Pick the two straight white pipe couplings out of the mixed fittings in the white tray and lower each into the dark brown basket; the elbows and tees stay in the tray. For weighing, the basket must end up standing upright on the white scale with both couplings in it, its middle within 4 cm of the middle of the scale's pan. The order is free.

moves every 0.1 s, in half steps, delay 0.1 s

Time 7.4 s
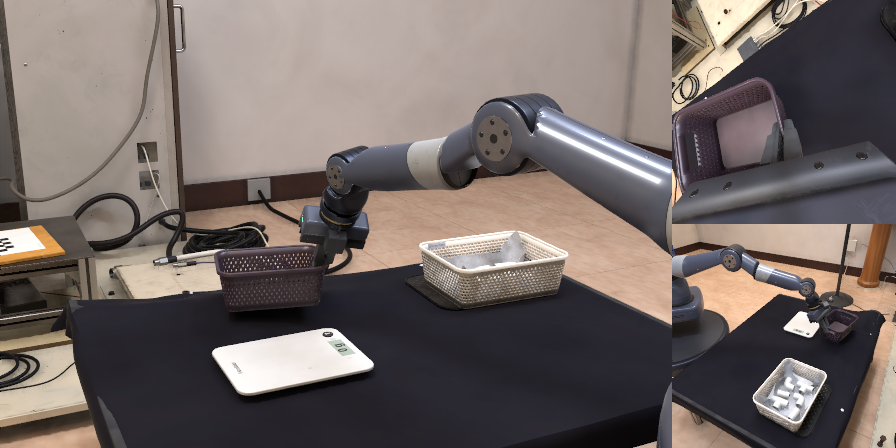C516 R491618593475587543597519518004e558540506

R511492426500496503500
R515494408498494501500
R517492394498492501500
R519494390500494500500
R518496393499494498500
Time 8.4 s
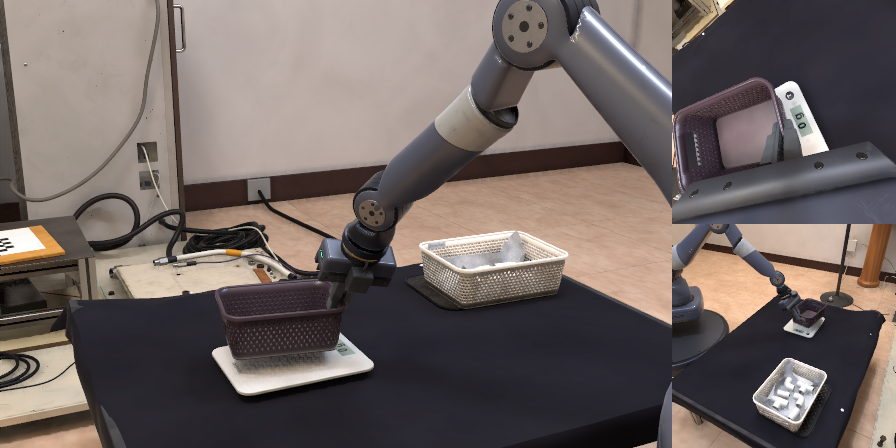C516 R499622549471586541595520526004e558509488

R502516499
R500504500
hold
hold
hold
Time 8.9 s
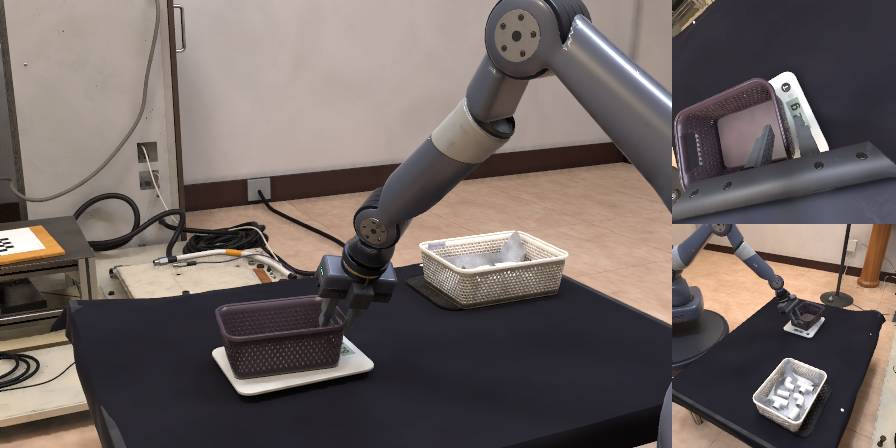C516 R498625548471587541595519526032e557510488

hold
hold
R506476495502498499500
R514452492502496496500
R526430495501494494500
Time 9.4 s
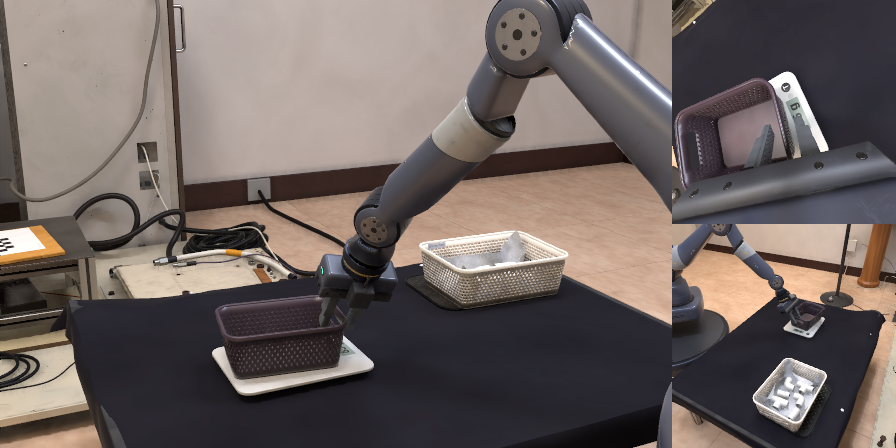C516 R499622548471587541594518527032e559507487

R541422504501492494500
R559438531501492494500
R571468556500492493500
R576488570500494493500
R576496576501494494500
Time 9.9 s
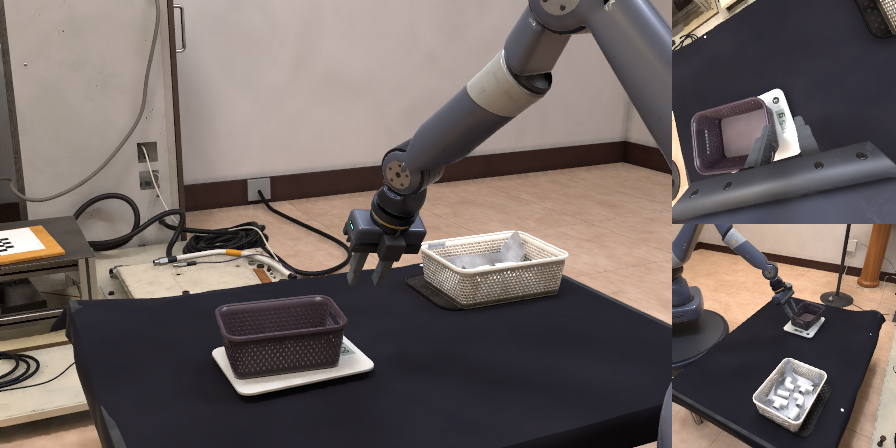C516 R514607556473588539593513534032e571498488

R577500577502494496500
R577500577502494496500
R576500576501494494500
R578500576501494494500
R577500574502496496500
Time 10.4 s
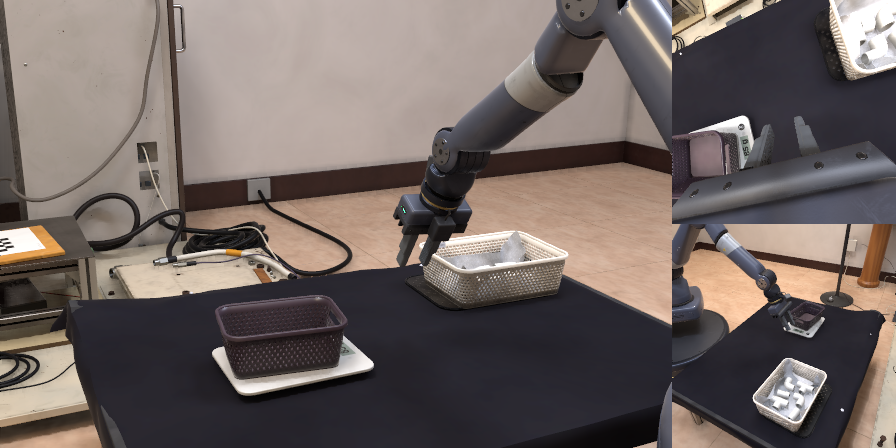C516 R534608577475589538591509540032e582502500

R576500576502496496500
R576502576501494494500
R576500576501494494500
R576500576502494496500
R577500577502494496500
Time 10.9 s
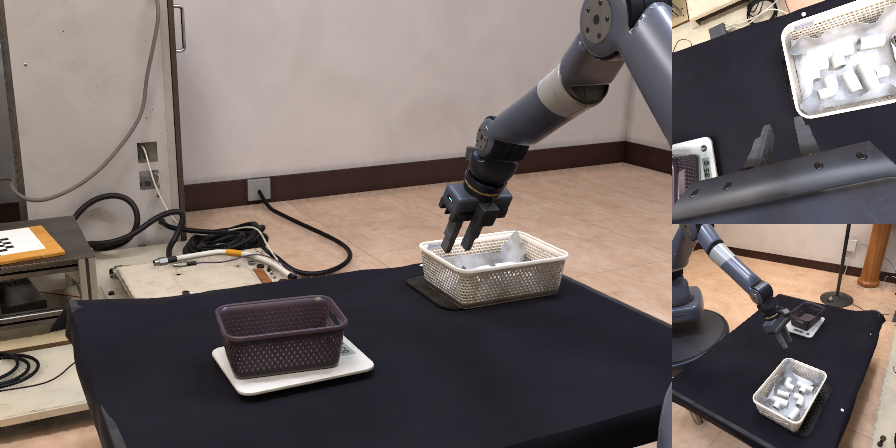C516 R555608598476590537589505545032e592510511

R576502576501494494500
R574506574501494494500
R565522569502496496500
R552538561502496496500
R531556544502496496500
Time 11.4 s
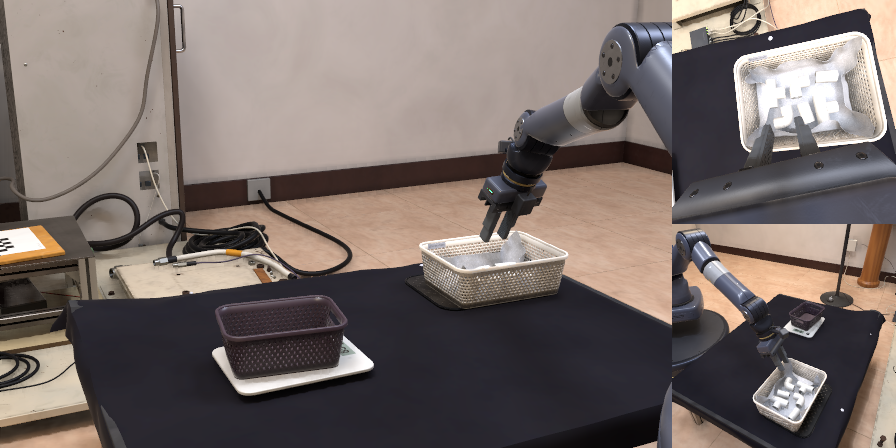C516 R574612618478591536587502550032e601527522

R515564529
R503556518502498499500
R497540510
R497522502
hold
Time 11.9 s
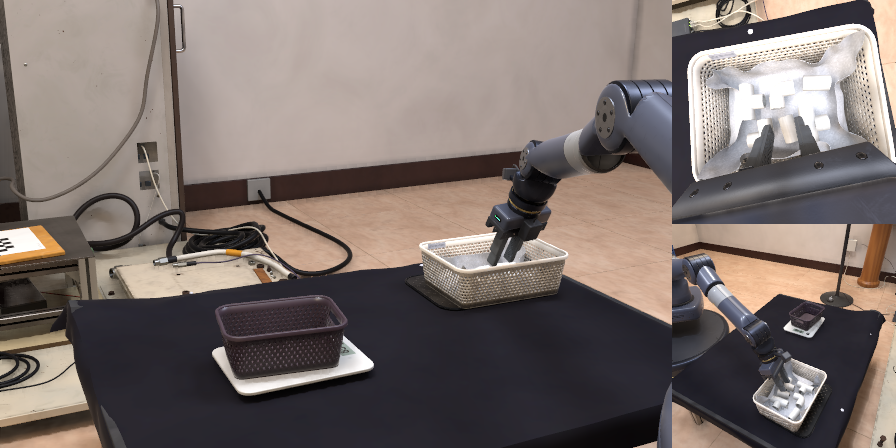C516 R577626624478591536585500552032e602541526

hold
R500496500
R500500500500500500497
R498514504
R496528508503498500500
